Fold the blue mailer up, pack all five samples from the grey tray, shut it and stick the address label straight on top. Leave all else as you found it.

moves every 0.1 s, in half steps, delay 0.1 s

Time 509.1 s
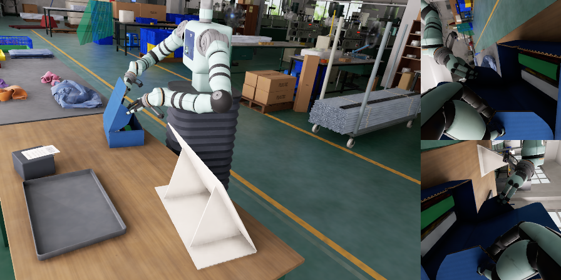C524 R395623636444575465536483408000t513532603i517541604m505542604e420586743 L418625586420558481528508404000t513469603i517460605m504460603e521587538

R510508506495500512500 L511512508492500518500
R510508506494500510500 L511510508491502521500
R509510504494500510500 L509510509491502521500
R509510504495500512500 L508512507492500518500
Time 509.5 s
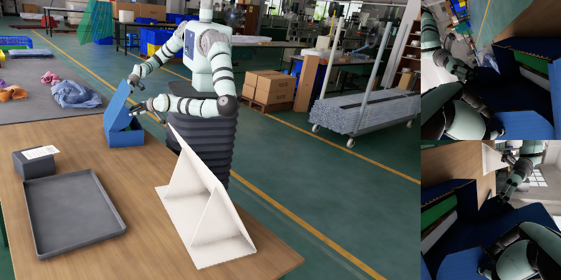C524 R397625637438569462537483409000t513532603i517541604m505542604e427591745 L420627587413544478527505404000t513469603i517460605m504460603e528592544

R510510506495500512500 L508512507490500519500
R509510504495500512500 L507512505490500519500
R509510504495500512500 L507512505493500520500
R509512504495500512500 L507512505491500521500
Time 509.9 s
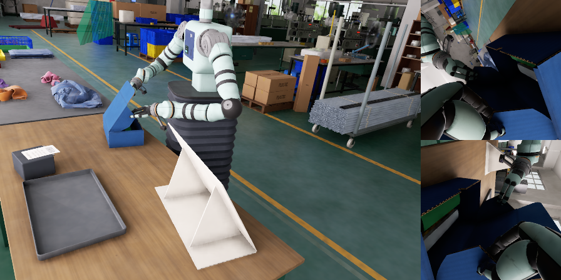C524 R399628637433562459539483409000t513532603i517541604m505542604e433596746 L422629588408530476526503404000t513469604i517460605m504460603e533596550

R508512502492500511500 L507512505490500519500
R506510503492500511500 L507512505490500519500m500510493
R506510503495500512500 L506512503492500518500
R505508502498500508500 L505510504494500515500
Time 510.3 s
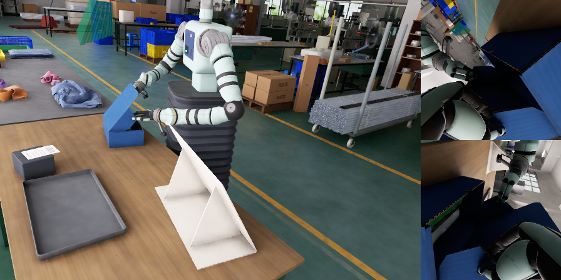C524 R400630638427553457541482410000t513532603i517541604m505542604e440600747 L423632589404514474526500404000t513469604i517460605m504460603e536600557

R504504500498500505500 L504504503494500510500
R503502501 L501500502497500506500
R500500500498500501500
L501498502
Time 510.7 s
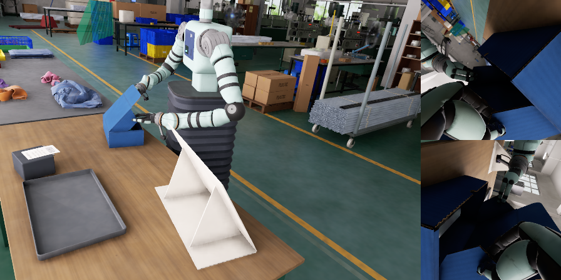C524 R401632639425549456541483411000t513532603i517541604m505542604e444602747 L424634589404506474526499404000t514469604i517460605m505460603e537601560

hold
Rt503525488i499482490m499491495
Rt501509497i500494497m499497499
Rt500499500i500501500m501500500
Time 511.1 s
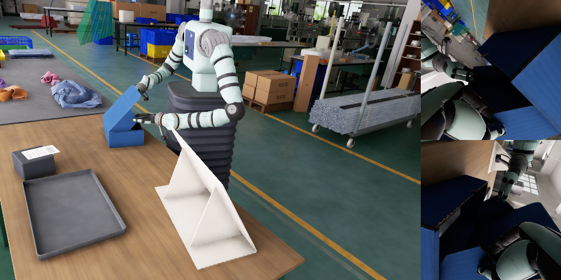C524 R401632638425549456541483411000t513532603i517541604m505542604e444602747 L424634589404506474526499404000t514469604i517460605m505460603e537601560

Rt500499500m501501500
Rt500499500i500502500m501502500
R500498500t500499499i500503500m501503500
Rt501496499i500507500m501508500
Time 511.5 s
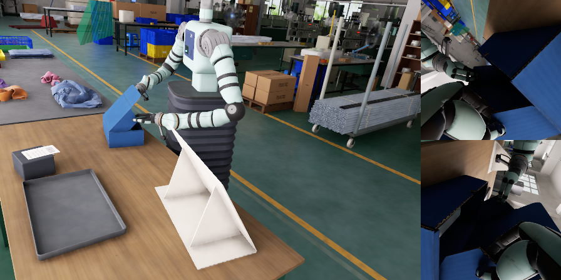C524 R401632638425549456541483411001t513529604i517543604m505543604e444602747 L424634589404506474526499404000t514469604i517460605m505460603e537601560

Rt501489500i500514501m500514501
Rt501482500i500519501m499518501 Lt503467481m500511492
Rt501477500i500521502m498519501
Rt500473498i500520501m498519500
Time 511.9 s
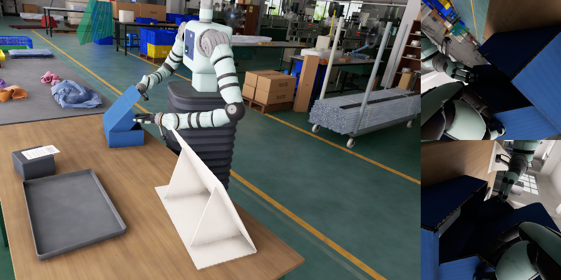C524 R401632638425549456541483411024t513518604i517555605m506556605e444602747 L424634589404506474526499404000t513469604i517461604m504460603e537601560

Rt499488500m499514500
Rt499499500
Rt501506501
R504496503t500504501
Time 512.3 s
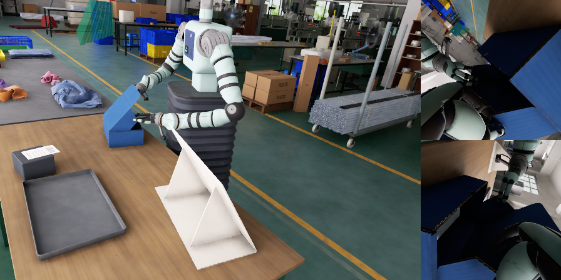C524 R401632638425549456541483411063t513498604i518574606m504575605e444602747 L424634589404506474526499404000t513469603i517461604m504460603e537601560

R515488510
R525478520
R520474539500506496500
R510476559500512491500
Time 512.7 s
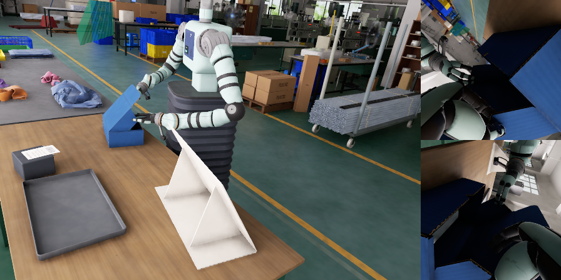C524 R404629641425549456541483411060t513502605i518575606m504575605e446601749 L424634589404506474526499404000t513469603i517461604m504460603e537601560

R497478568500514488500
R488478569501516486500
R483474547499522482500
R478470522499526478500
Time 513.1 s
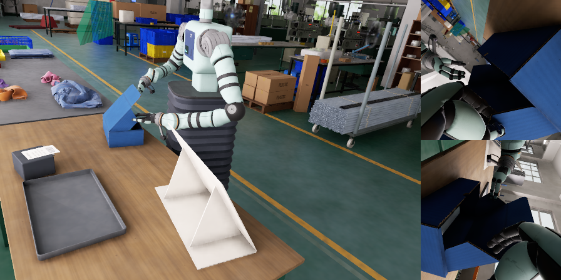C524 R404625655426556464530480407060t513502605i518575606m504575605e452596760 L424634589404505474526499404000t513469603i517461604m504460603e537601560

R475466509501528477500
R475466505501528477500
R476466502501530477500
R477464499501530477500
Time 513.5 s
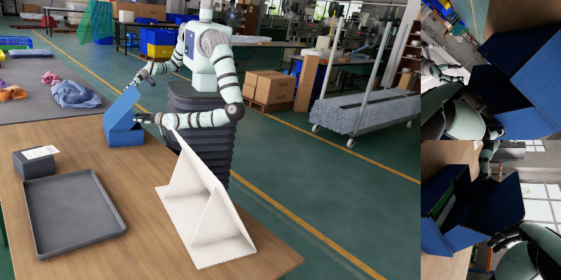C524 R399619659431569479507477403060t513502605i518575606m504576605e452598758 L424634589404505474526499404000t513469603i517461604m504460603e537601560

R482466489501528477500
R488470475501528477500
R492472470502528476500
R494470469502528476500
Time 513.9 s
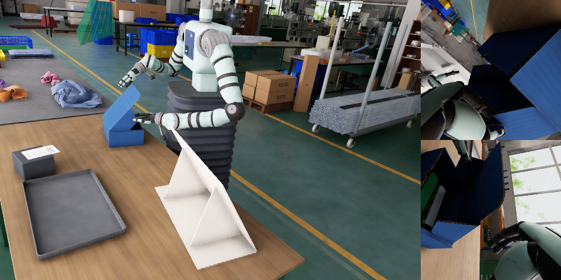C524 R395612657442581493481478404060t513503605i518575606m504576605e449605746 L424634589404506474526499404000t513469603i517461604m504460603e537601560

R494470469501528477500 L500498500
R493470467501528477500 Lt504467482m501512491
R493470467502530476500
R497474465502528476500e477500405
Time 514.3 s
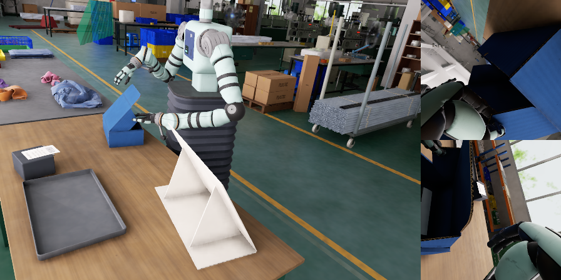C524 R394606650458591504457484411060t513503605i518575606m504576605e444610725 L424634589404506474526499404000t513469604i517461604m504460603e537601560

R503482457501528477500e468488419
R509488451501528477500e469484424
R512490447501528477500e474480425
R514490447501528477500e479478427
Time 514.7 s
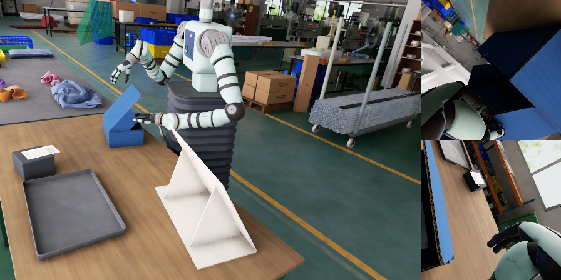C524 R395603640478597512437495422060t513503605i518575606m504576605e438608706 L424634589404505474526499404000t512470604i517461604m504460603e537602560

R513490449501528477500e485476428
R515492448500528475500e490474430
R518492442501528477500e494472432
R522494437500526479500e494470437
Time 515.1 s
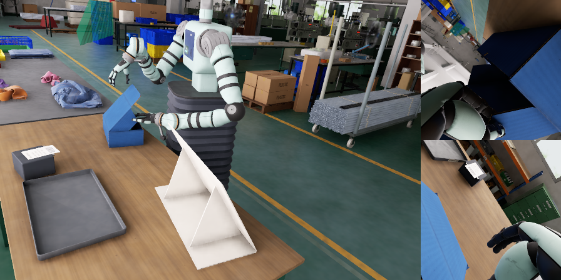C524 R399602628500599515422510438060t513503605i518575606m504576605e435603689 L424634589404506474526499404000t512470604i517461604m504460603e537602560

R528498436500524479500e496470445
R532502434498522480500e495470450
R534506435497520483500e489468460
R535512439498518485500e483468470
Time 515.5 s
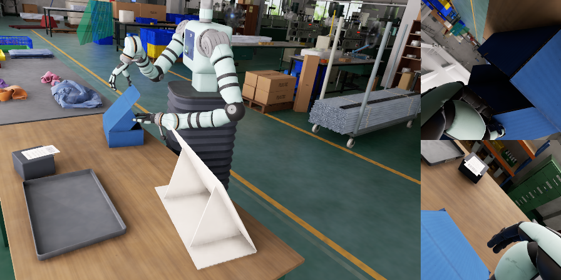C524 R405602613519597515414524454060t513503605i518575606m504576605e434596676 L424634589404506474526499404000t512470604i517461604m504460603e537601560

R529512454499512489500e479472482
R521510472497508495500e479480496
R510504490e487490501
hold
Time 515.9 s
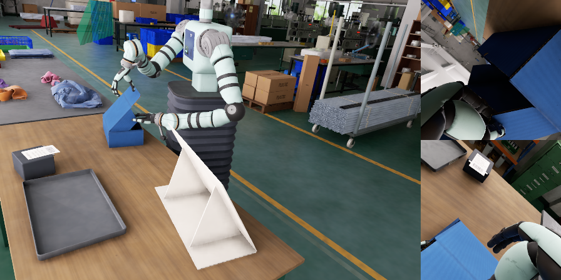C524 R411605602528595512412531463060t513503605i518575606m504576605e430590671 L424634589404506474526499404000t512470604i517461604m504460603e537601560

hold
R501498502
R501498502
hold
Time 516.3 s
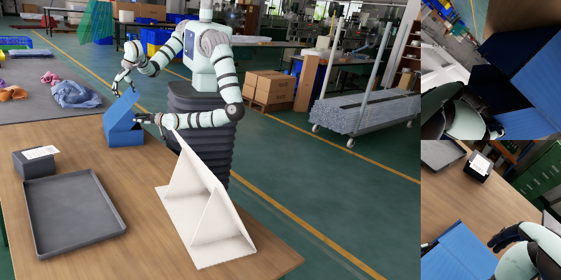C524 R412605602528595511412530463060t513503605i518575606m504576605e430590672 L424634589404506474526499404000t512470604i517461604m504460603e537601560

R502502503
R503508505e489498509
R504512507e483496514
R506514506e486498512
R508514507e491502512
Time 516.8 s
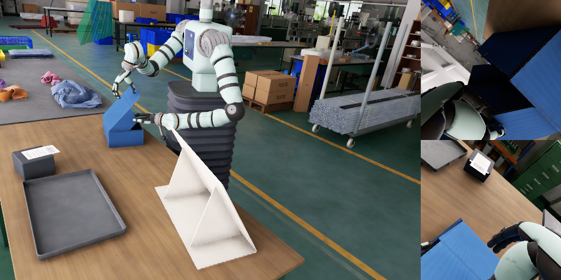C524 R412607602528595511412530463060t513503605i518575606m504576605e428590674 L424634589404506474526499404000t512470604i517461604m504460603e537601560

R511512508e491502512
R514510508t500501500e493502513
R517510509499500503500e493502513
R514512508497500504500e493502516
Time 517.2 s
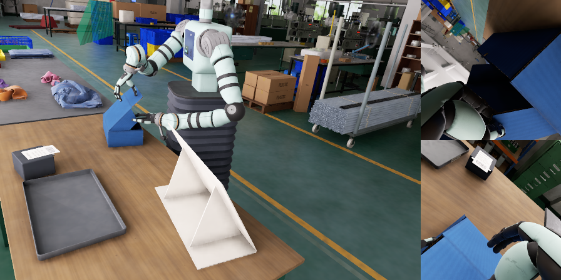C524 R414610603528595511412530463060t513502605i518575606m504576605e426590676 L424634589404506474526499404000t512470604i517461604m504460603e537601560

R513516507497500504500e493504516
R514516508498500505500e490502515
R512516509498500505500t499502500e490502515
R508512507498500505500e491498512
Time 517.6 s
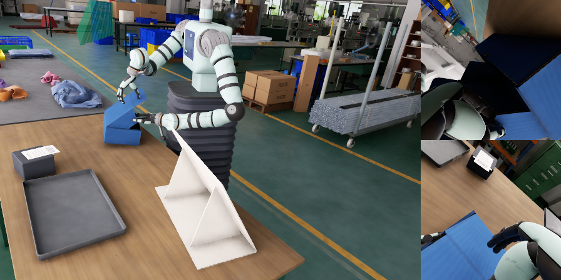C524 R417614604525596510411527463061t513501605i518575606m504576605e424590679 L424634589404505474526499404000t512470604i517461604m504461602e537602560

R505510504t499504500e490496510
hold
R500502504t499506500
Rt498507500
